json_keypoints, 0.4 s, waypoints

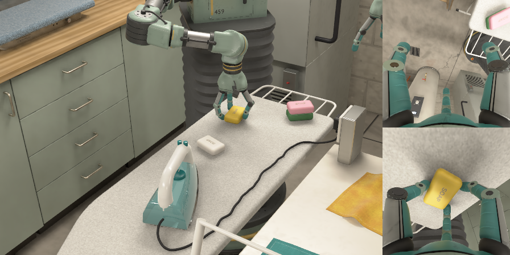R 466 -79 903, 0 0 -100, -59 -81 0, 63, tips 0 -44 147, 32 20 146, -31 20 146. L 542 363 1122, 0 0 -100, 0 -100 0, 142, tips 0 82 147, 71 -41 147, -71 -41 147. Camera 1985 -434 1799, -85 12 -52, 17 99 -4
{"right": {"points": [466.0, -78.7, 1022.8, 490.6, -45.8, 902.7, 441.5, -112.5, 902.9], "thumb": [0.0, -43.5, 146.7], "index": [31.8, 19.5, 145.9], "middle": [-31.5, 20.5, 146.0]}, "left": {"points": [542.5, 363.5, 1242.5, 542.4, 282.4, 1122.5, 542.2, 444.5, 1122.5], "thumb": [0.0, 82.0, 146.6], "index": [71.1, -41.1, 146.5], "middle": [-71.1, -41.1, 146.5]}}

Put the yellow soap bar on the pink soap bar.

{"right": {"points": [472.6, -32.7, 1069.2, 498.4, -10.6, 949.2, 447.4, -54.5, 949.1], "thumb": [0.0, -31.5, 144.7], "index": [26.6, 12.5, 144.9], "middle": [-24.5, 11.0, 144.0]}, "left": {"points": [542.3, 363.7, 1242.6, 542.2, 282.5, 1122.7, 542.1, 444.6, 1122.5]}}
